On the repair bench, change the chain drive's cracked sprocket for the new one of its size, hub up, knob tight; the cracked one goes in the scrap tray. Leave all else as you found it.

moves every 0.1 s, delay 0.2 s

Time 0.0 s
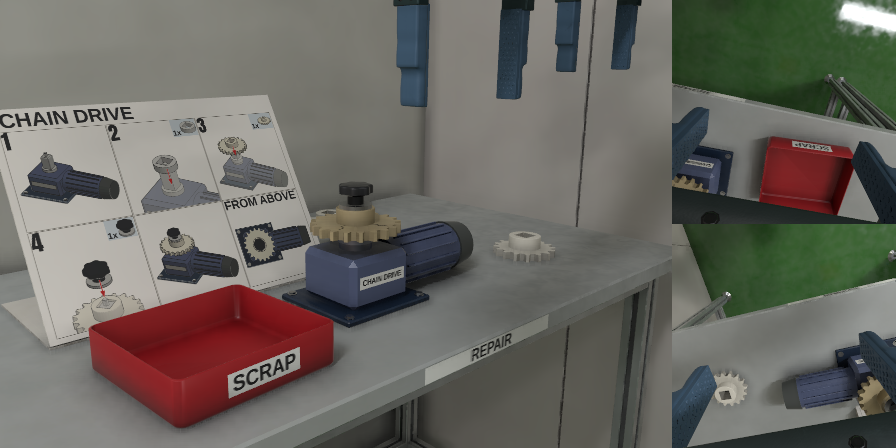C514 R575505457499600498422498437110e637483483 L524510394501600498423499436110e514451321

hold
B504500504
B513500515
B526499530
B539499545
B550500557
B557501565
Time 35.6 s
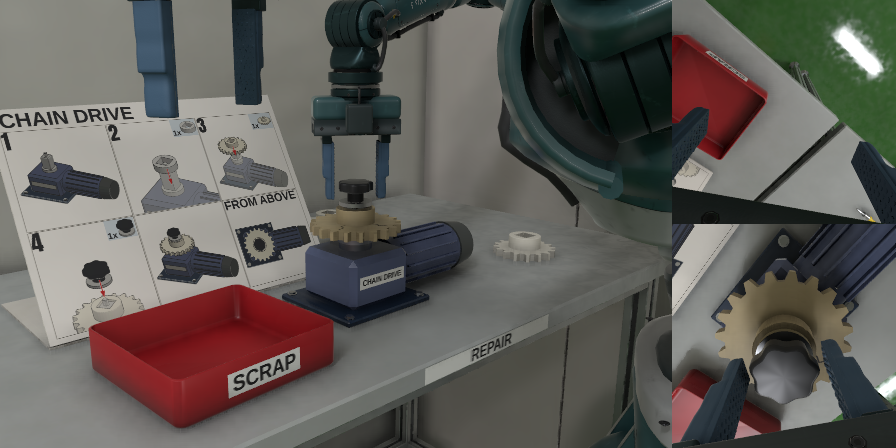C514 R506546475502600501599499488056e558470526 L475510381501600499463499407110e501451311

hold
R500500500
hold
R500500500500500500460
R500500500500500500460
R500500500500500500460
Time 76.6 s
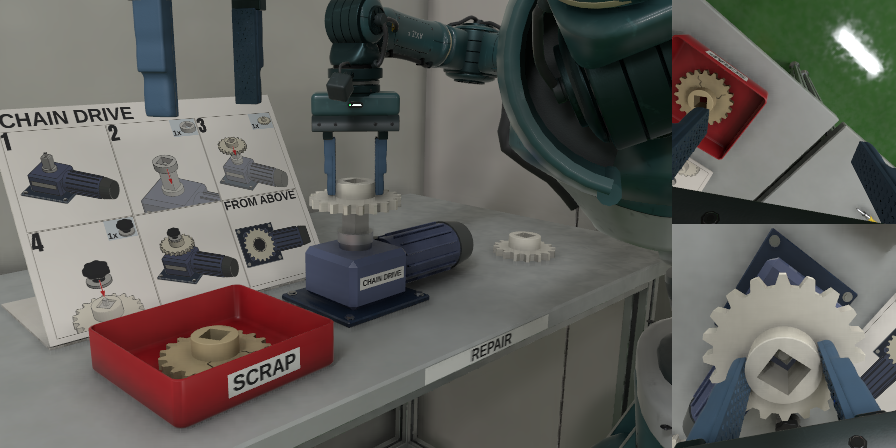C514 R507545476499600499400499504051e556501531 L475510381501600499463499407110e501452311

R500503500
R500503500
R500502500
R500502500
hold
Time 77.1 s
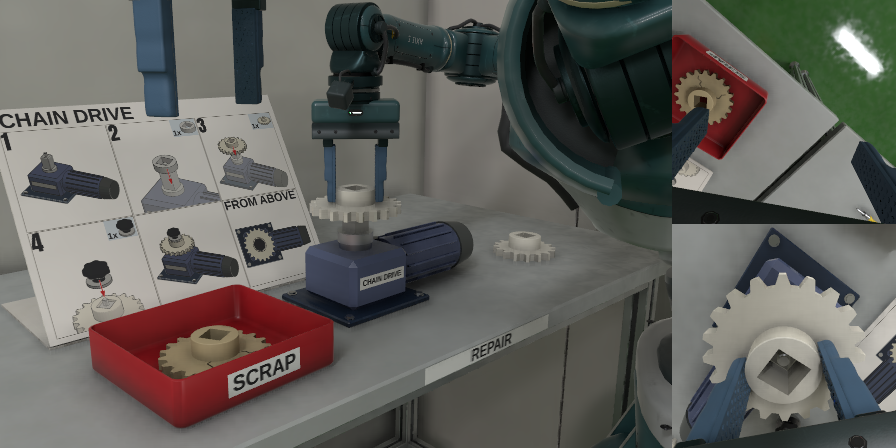C514 R507547476499600499400499504051e556502531 L475510381501600499463499407110e501452311

hold
hold
R500502500
R500505500
R500506500
R500506500
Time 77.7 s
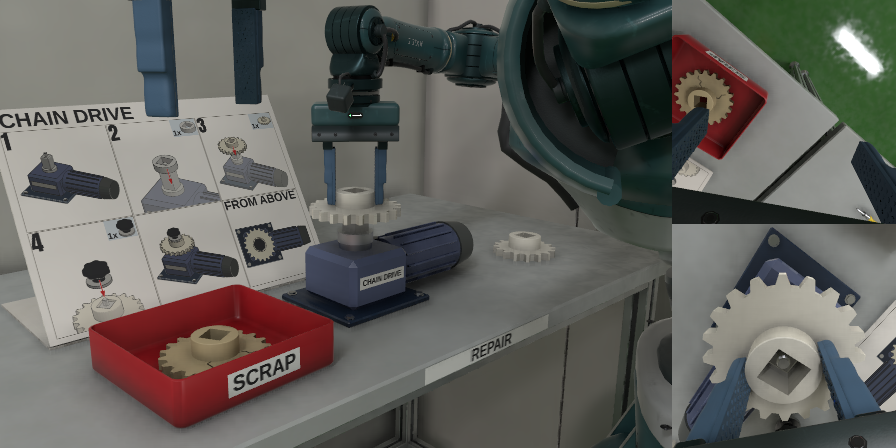C514 R507548476499600499400499504051e556503531 L475510381501600499463499407110e501452311

R500506500
R500505500
R500505500
R501504500
R500504500
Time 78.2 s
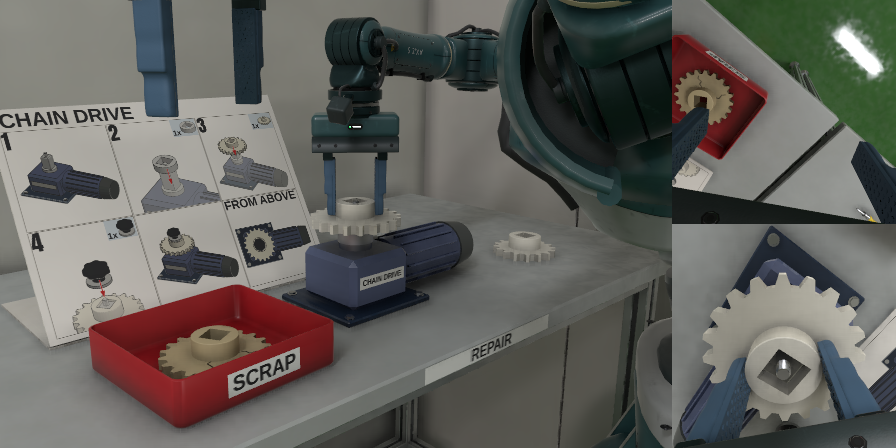C514 R507552476499600499400499504051e556504531 L475510381501600499463499407110e501452311

R500503500
R500502500
R500502500
hold
hold
R500502500500500500517
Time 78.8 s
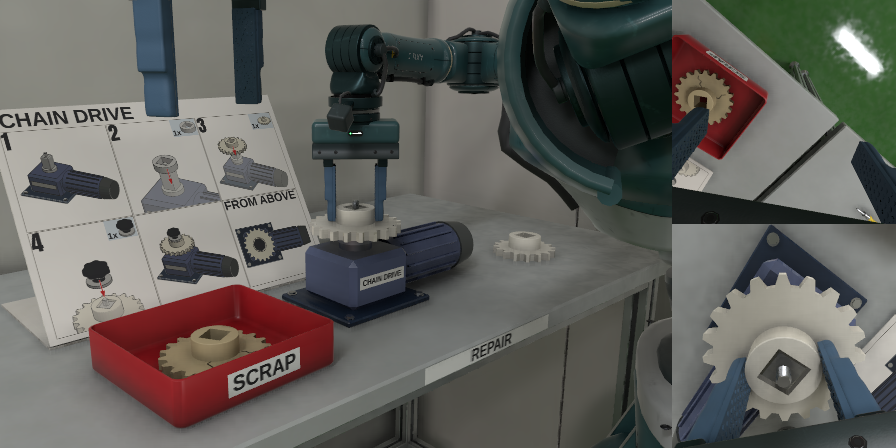C514 R507553476499600499400499504051e556505531 L475510381501600499463499407110e501452311

R500501500
hold
hold
R500499500
hold
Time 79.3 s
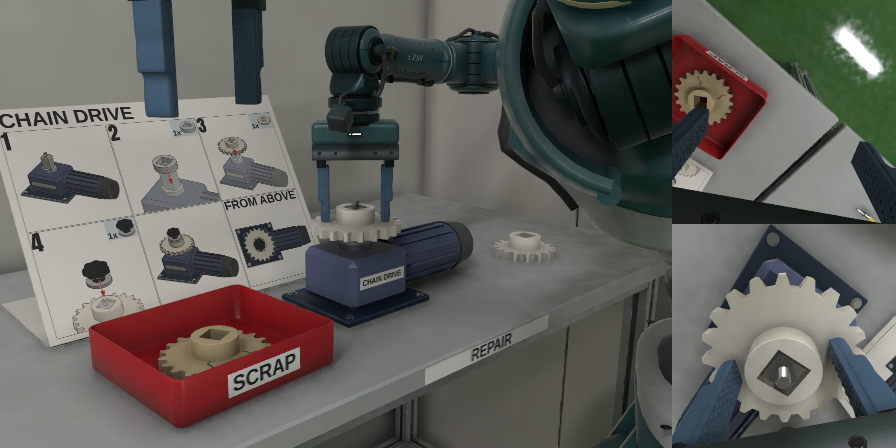C514 R507554476499600499400499504068e556505531 L475510381501600499463499407110e501452311

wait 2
R500491500
R500482500500499500500
R501476506500496500500
R502476514500493500500
R505481525500488500500
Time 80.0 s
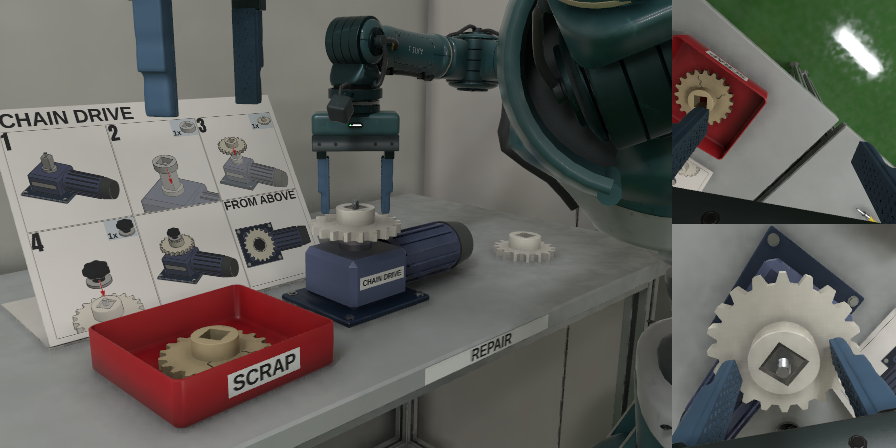C514 R507549477499600499400499502068e557502532 L475510381501600499463499407110e501452311

R508489533500483500500
R508496536500481500500
R507501535500481500500
R507505534501481500500
R507508534501481500500
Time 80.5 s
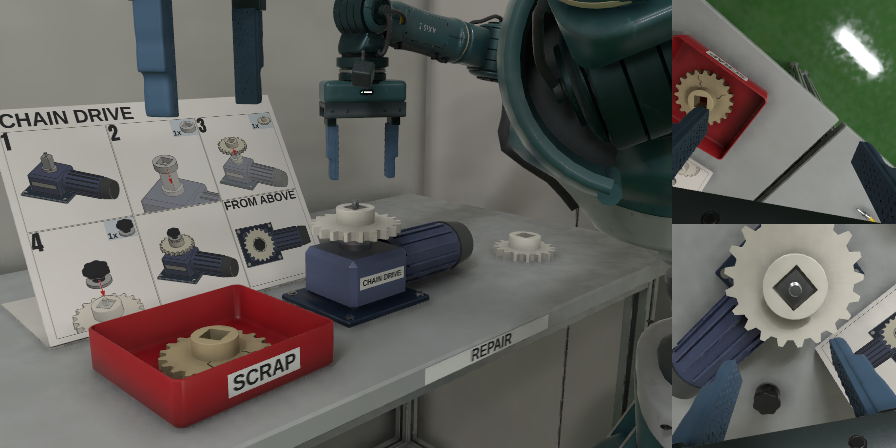C514 R510542492498600499403498475068e570501536 L475510381501600499463499407110e501452311

R507510534500481500500
R506511533500481500500
R506512531500481500500
R506514528500481500500
R505517525501481500500
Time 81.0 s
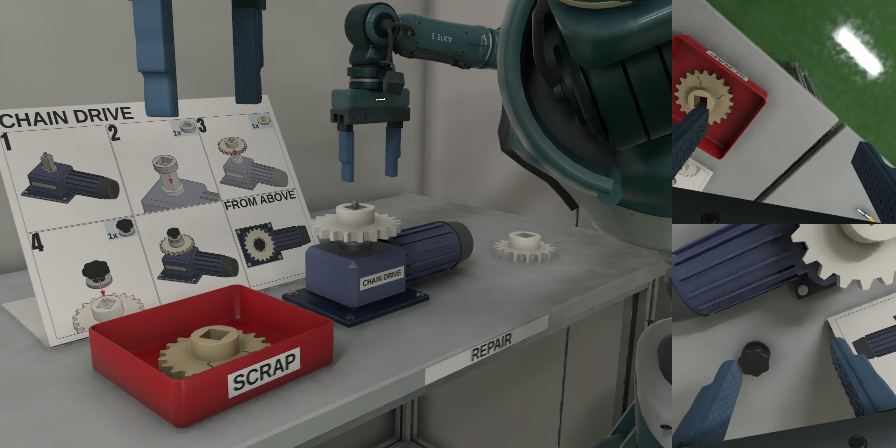C514 R514546510499600498418498443068e584502538 L475510381501600499463500407110e501452311

R504520522501481500500
R504523520501481500500
R504527518500481500500
R503531515500483500500
R502533510500486500500e503502500
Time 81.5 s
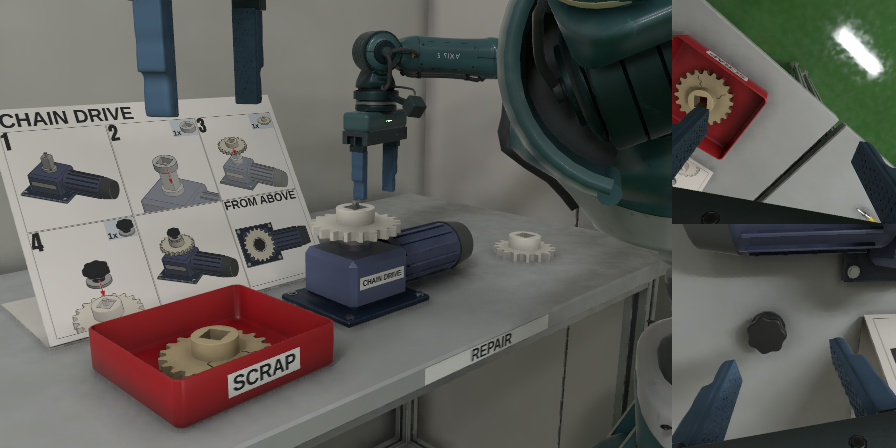C514 R516557523499600498443498418068e591504538 L475510381501600499463500407110e501452311

R502532506501492500500
R501528503500497500500
R500524500
R500519499
R501514499
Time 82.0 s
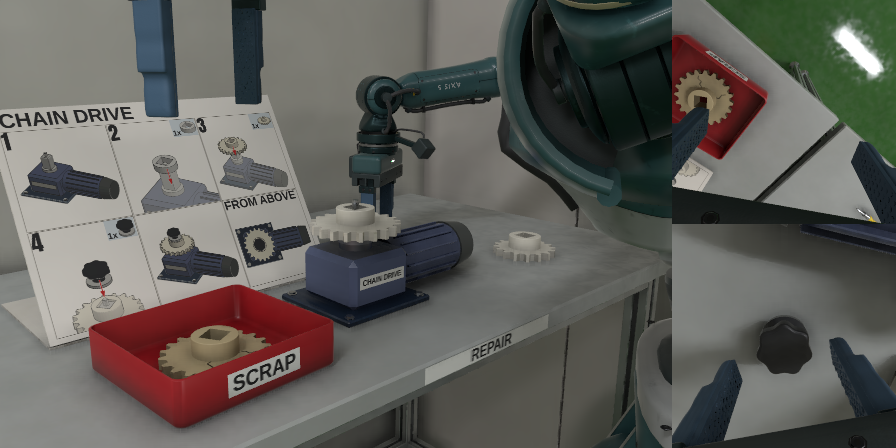C514 R517575527500600498458498409068e591507538 L475510381501600499463499407110e501452311

R501510500
R500506500
hold
hold
hold
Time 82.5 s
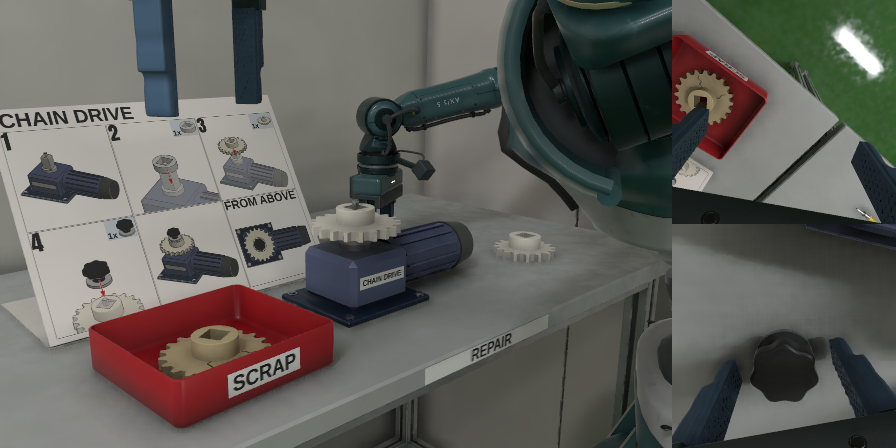C514 R517579526500600498457498410068e590508538 L475510381501600499463499407110e501452311

R500500500501500500460
R500500501501500500460
R500500500500500500460
R500499500500500500460
R500499500500500500460
R500500500500500500490
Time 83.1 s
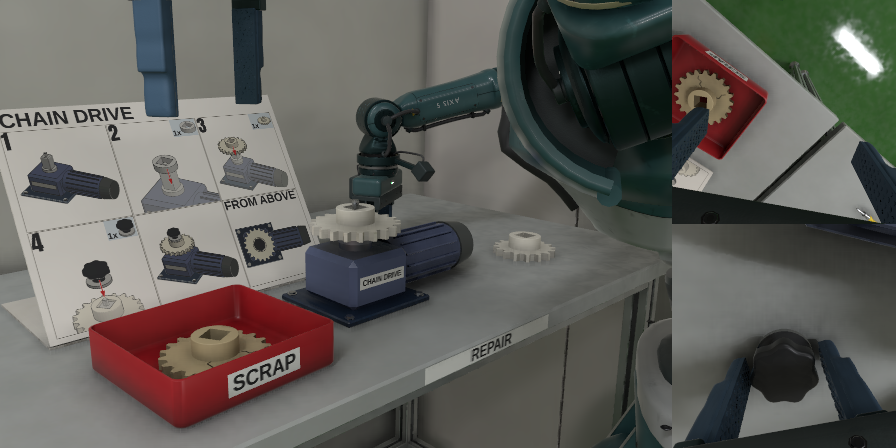C514 R517579526500600499457499410043e590508538 L475510381501600499463499407110e501452311

R500500500500500500490
R500500500500500500490
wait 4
R500493500
R500486500
R500478500
R500472499
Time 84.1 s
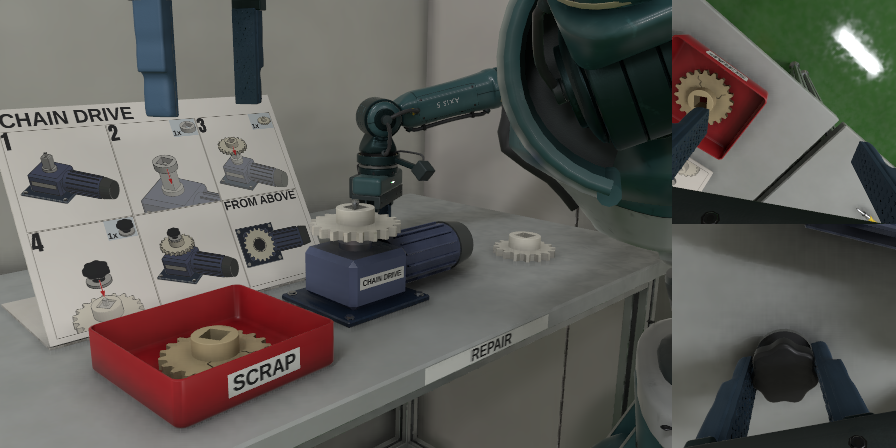C514 R517577526500600499457499410042e590507538 L475510381501600499463499407110e501452311

R500465496500499500500
R500462493500498500500
R499461488500496500500
R497462484500494500500
R495465477500492499500
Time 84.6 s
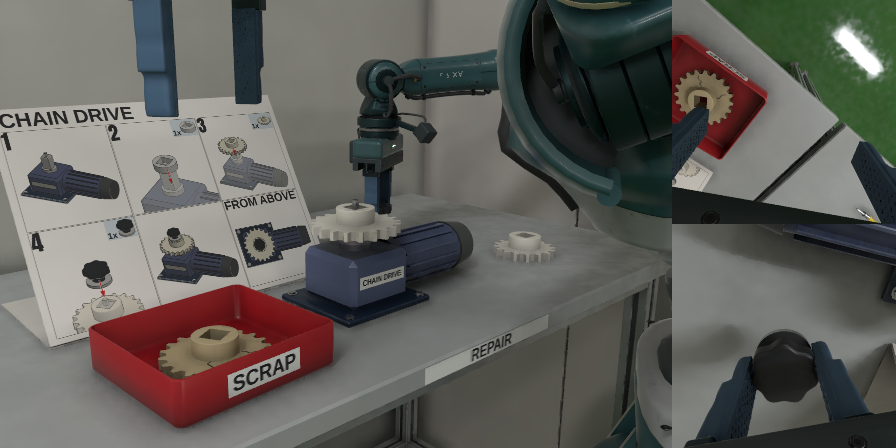C514 R517560524500600499459499409042e591504538 L475510381501600499463499407110e501452311

R494468472499490499500
R493473468500488500500
R493479464500487500500e476493499
R492485462500485500500e472493498
R492490461500484500500e472496496
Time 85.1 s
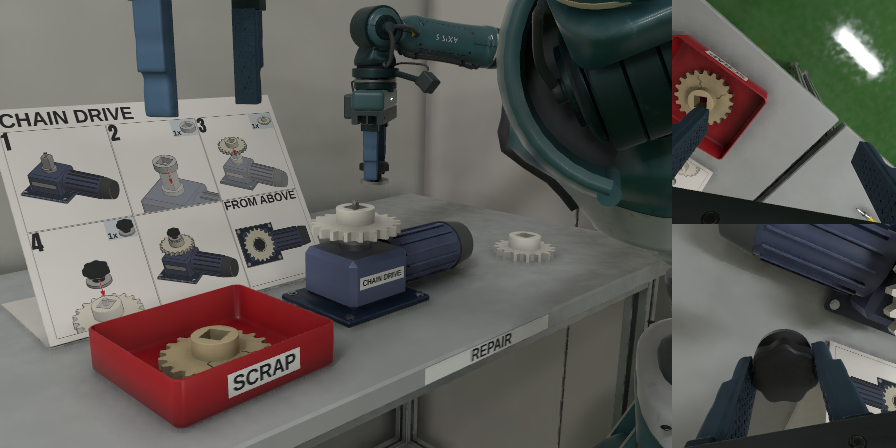C514 R514543510500600499477499403042e581500538 L475510381501600499463499407110e501452311

R492494461499483500500e470498494
R492495462499483500500e470499493
R492496465500484500500e469498491
R493498468500486500500e472499491
R493500473500489500500e476498491
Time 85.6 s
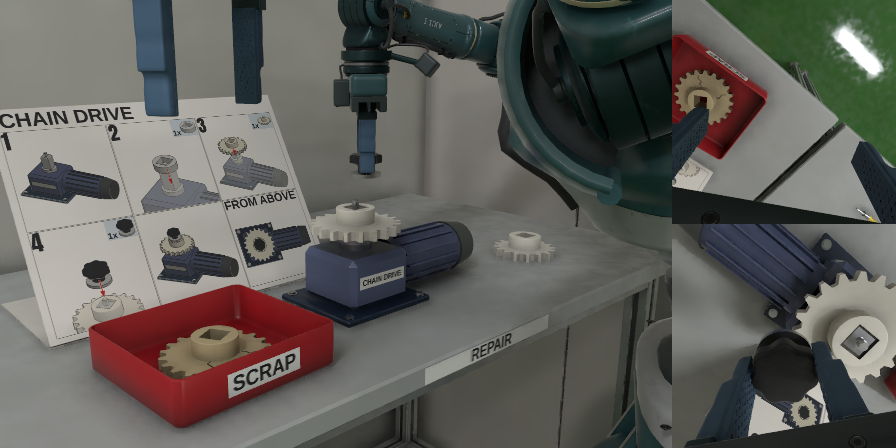C514 R509539489501600499507499400042e565499535 L475510381501600499463499407110e501452311

R494502477499491500500
R495505483499493500500
R498508490500495500500
R499509496
R500507499
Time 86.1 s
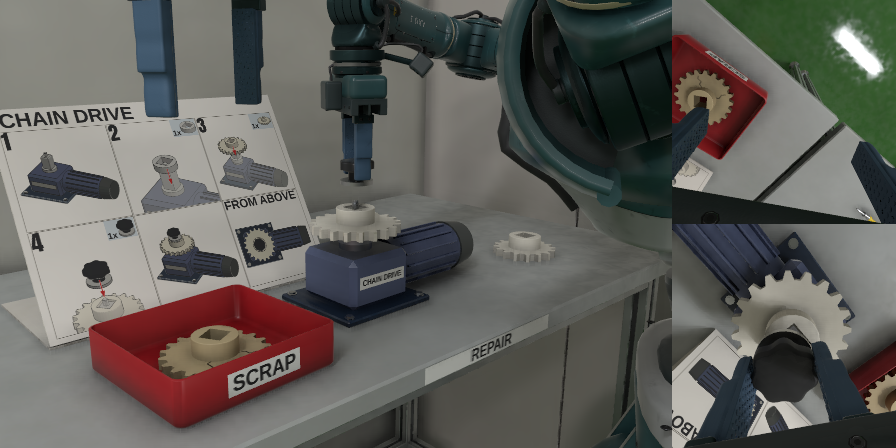C514 R506540477501600499525499403042e555499531 L475510381501600499463499407110e501452311

R500504499
hold
R500500500
hold
hold
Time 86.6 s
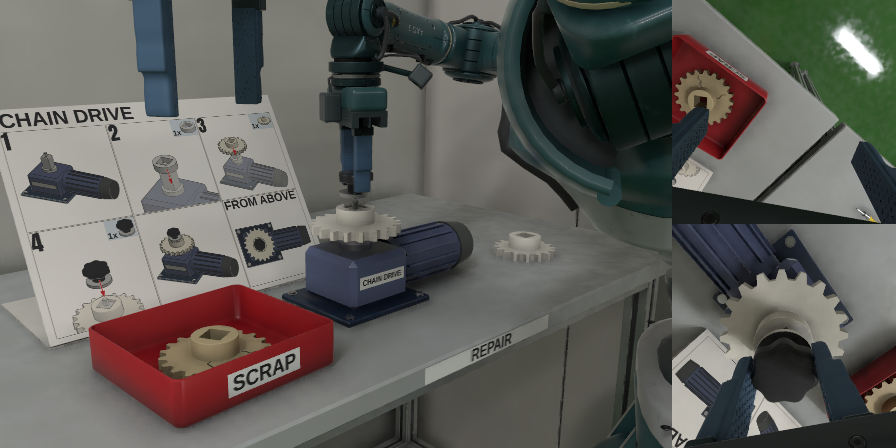C514 R505543476501600499526499403042e555500531 L475510381501600499463499407110e501452311

hold
R500502500
R500504500
R500505500
R500504500
R500503500
R500502500
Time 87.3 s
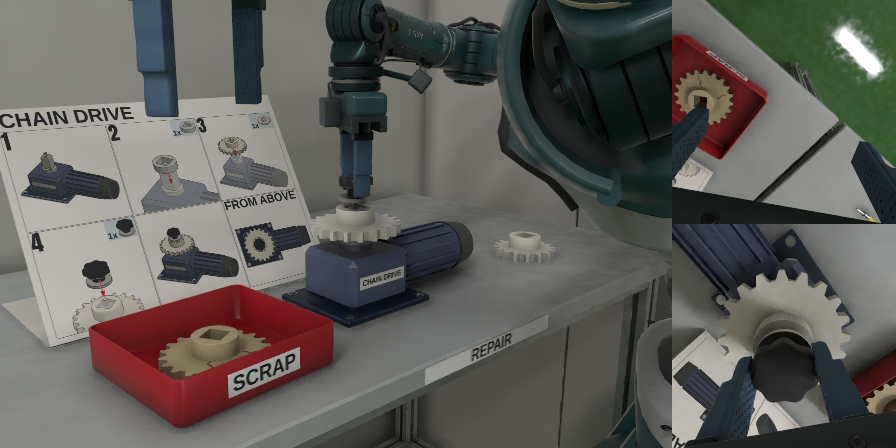C514 R505545476501600499526499403042e555501531 L475510381501600499463499407110e501452311

R500502500
hold
R500501500
R500502500
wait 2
R500502500500511500500
R500503500500522500500
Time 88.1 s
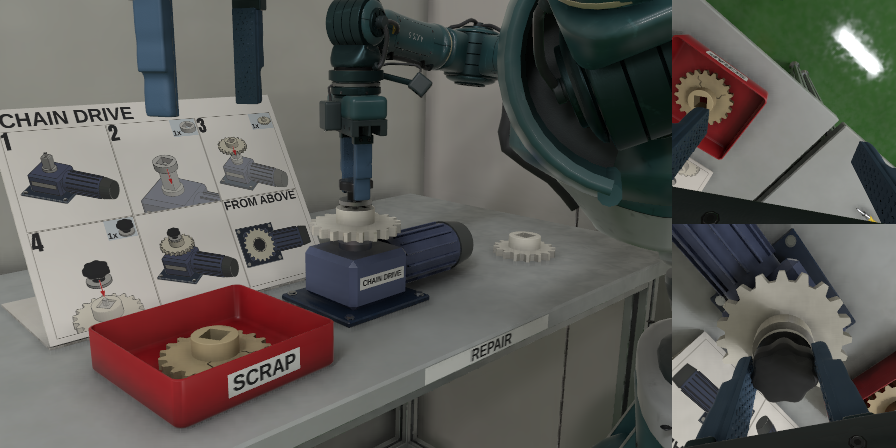C514 R505545476501600499526499403042e556502531 L475510381501600499463499407110e501452311

R500503500500527500500
R500503500500527500500
R500503499500527500500
R500503499500529500500
R500503499500536500500
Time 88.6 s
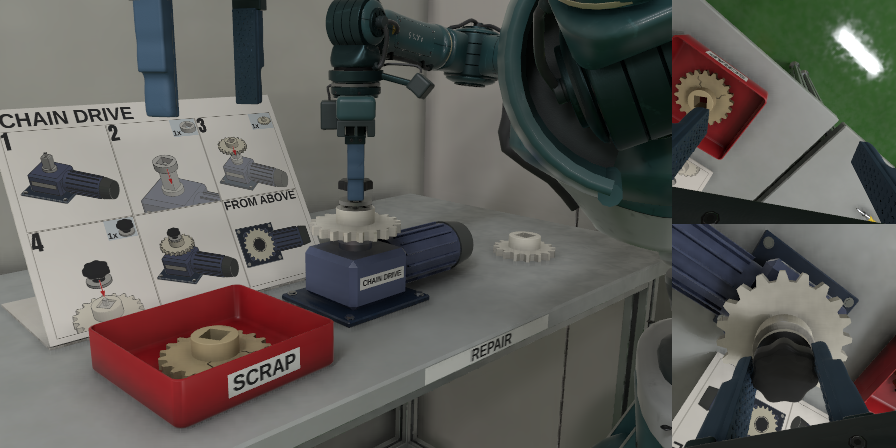C514 R506545476500600499486499401042e555502531 L475510381501600499463499407110e501452311

R500503500500542500500e500497500
R500503500500545500500
R499503499500547500500
R500503499500547500500
R500503499500546500500
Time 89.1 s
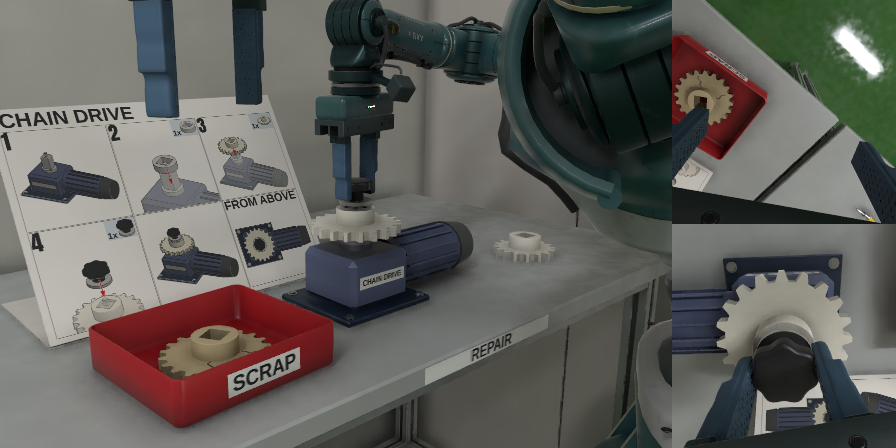C514 R506545477499600499424499435043e555501531 L475510381501600499463500407110e501452311

R500503500500546500500
R500503500500547501500
R500503500500547501500
R500503500500546501500e502497502
R500503500500547501500
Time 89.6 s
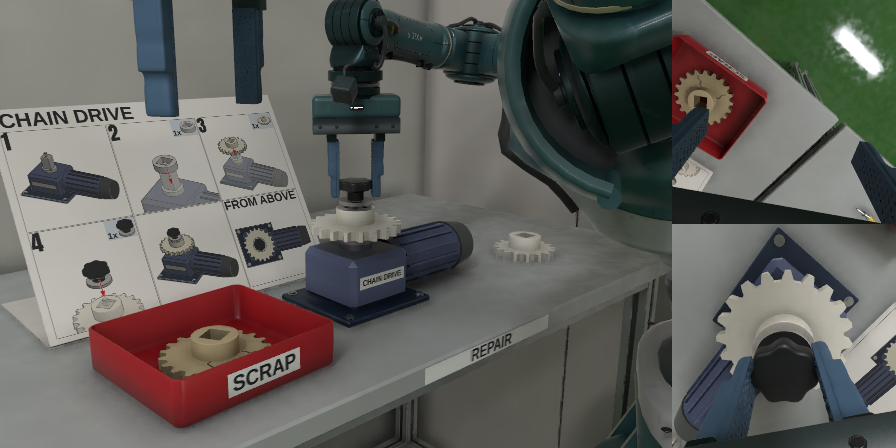C514 R507545476499600500401499515043e555501531 L475510381501600499463499407110e501452311

R500503500500547501500
R500503500500547501500
R500503500500546501500
R500503500500546501500
R500503500501547500500
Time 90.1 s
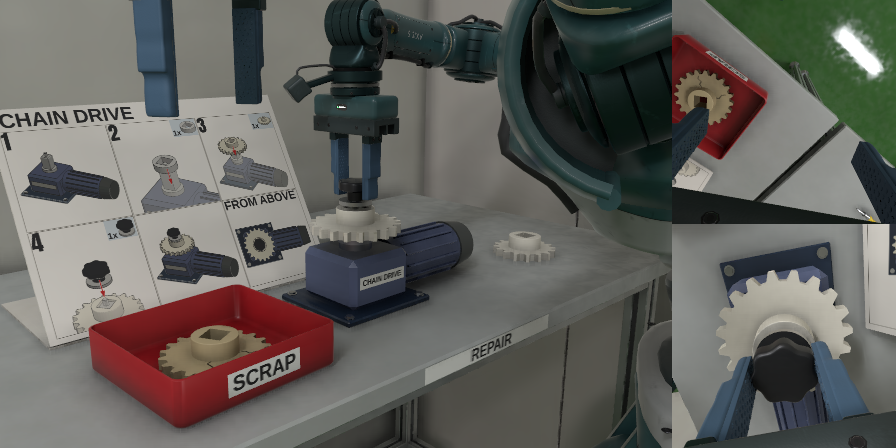C514 R508545475499600501446499584043e556500531 L475510381501600499463499407110e501452311

R500503500501547500500
R500503500501546500500
R500503500501546500500e500497501
R500503500501547500500
R500503500500547500500
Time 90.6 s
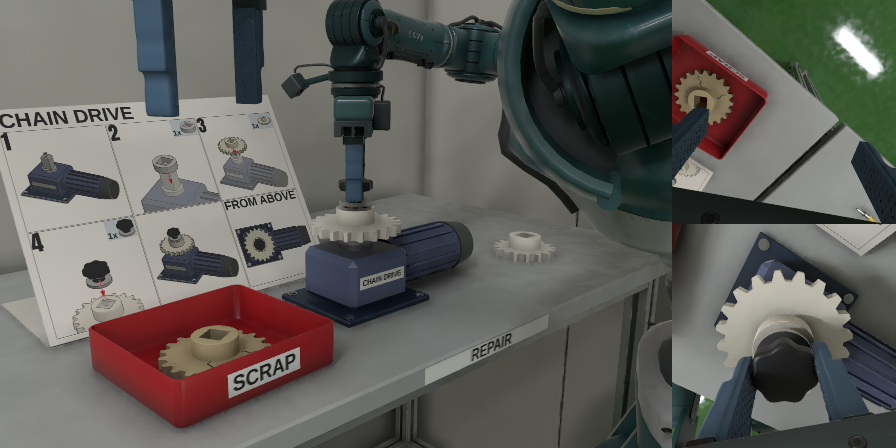C514 R507545474499600502528499596042e556500531 L475510381501600499463499407110e501452311

R500503500500547500500
R500503500500547500500
R500503500500547500500
R500503500500547500500e499499500
R500503500500546500500
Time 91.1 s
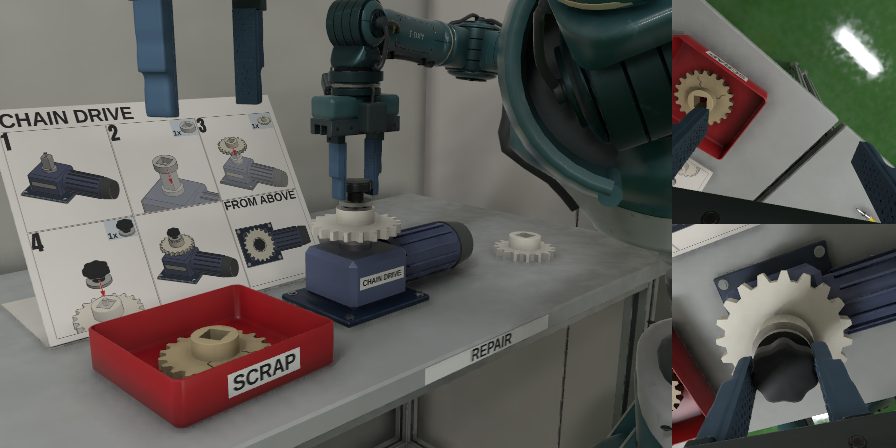C514 R506546474501600502591499542042e556500531 L475510381501600499463499407110e501452311

R500503500500546500500
R500503499500544500500
R500503499500528500500
hold
R500503500500502500500
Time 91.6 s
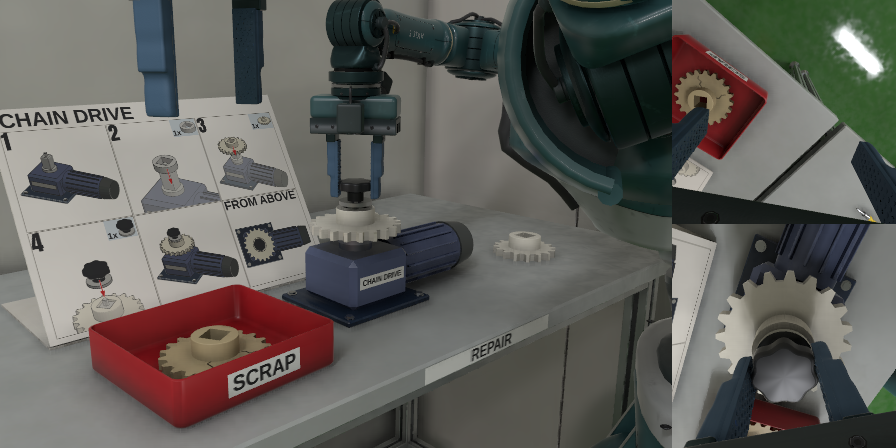C514 R505546475502600501593499463042e556499531 L475510381501600499463499407110e501452311

hold
R500503500500500500515
R500503499500500500514
hold
R500501500
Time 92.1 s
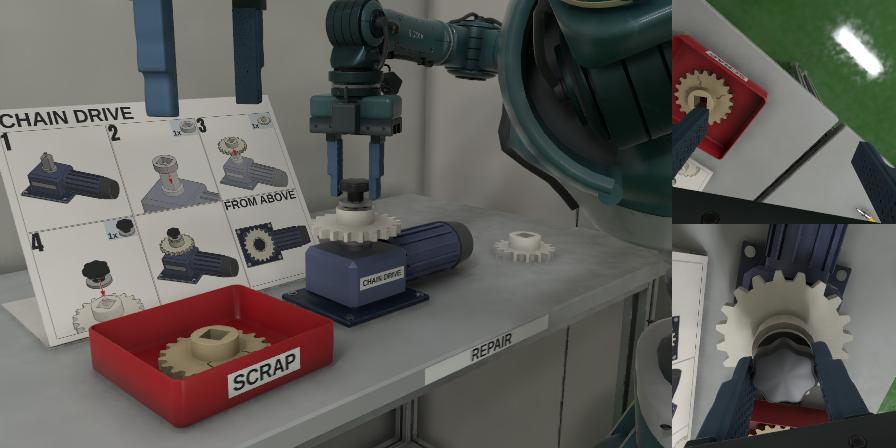C514 R505546475502600501592499460048e556500531 L475510381501600499463499407110e501452311

hold
hold
hold
R500499500500477500500e501496499
R500499500500454500500
R500499500500445500500
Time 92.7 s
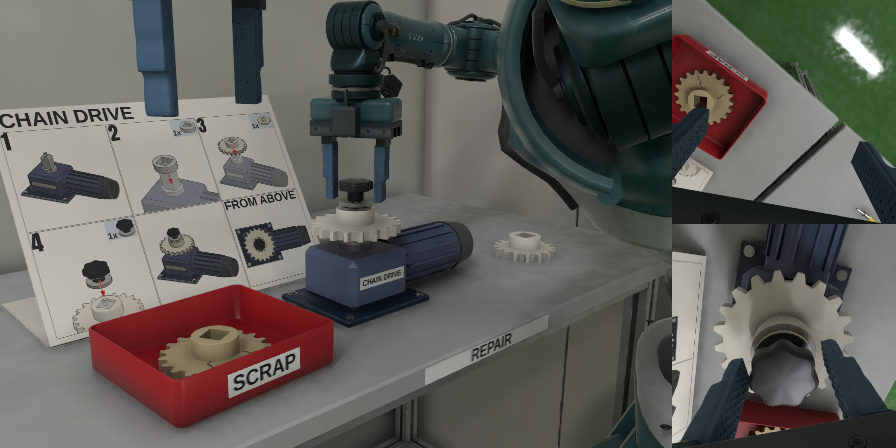C514 R506546475501600501596499472056e556499531 L475510381501600499463499407110e501452311

R500500500500445499500
R500500500500445499500
R500500500500444500500
R500500500500444500500e500499501
R500500500500444500500
